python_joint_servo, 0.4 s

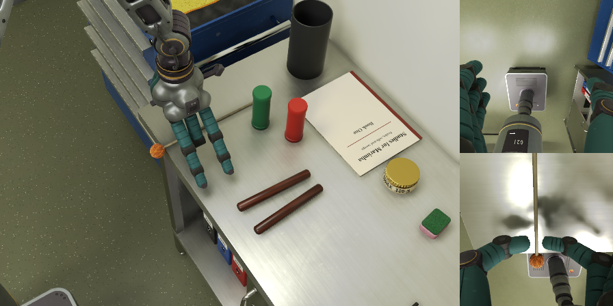R joints 33 33 -49 119 50 25 65, 197 -704 382, 0 1 -100, -100 2 0, 21, tips 0 -26 208, 37 164 206, 0 23 211, -37 164 207. L joints -34 48 -9 80 -13 62 124, 699 -127 653, 0 0 -100, 0 -100 0, 202, tips 0 120 232, 37 -117 234, 0 -117 234, -37 -117 234. Torso joints 229. Camera -630 -329 1605, 48 -30 -83, -54 -84 -1
right.servo_j([0.576, 0.583, -0.848, 2.085, 0.874, 0.431, 1.128])
right.gripper.move(0.021)
right.move_thumb(0.000, -0.026, 0.208)
right.move_index(0.037, 0.164, 0.206)
right.move_middle(0.000, 0.023, 0.211)
right.move_ring(-0.037, 0.164, 0.207)
left.servo_j([-0.594, 0.831, -0.155, 1.401, -0.220, 1.089, 2.171])
left.gripper.move(0.202)
left.move_thumb(0.000, 0.120, 0.232)
left.move_index(0.037, -0.117, 0.234)
left.move_middle(0.000, -0.117, 0.234)
left.move_ring(-0.037, -0.117, 0.234)
torso.move(0.229)

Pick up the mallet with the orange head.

right.servo_j([0.603, 0.596, -0.819, 2.082, 0.896, 0.416, 1.107])
right.move_thumb(0.000, -0.027, 0.209)
right.move_ring(-0.037, 0.164, 0.206)
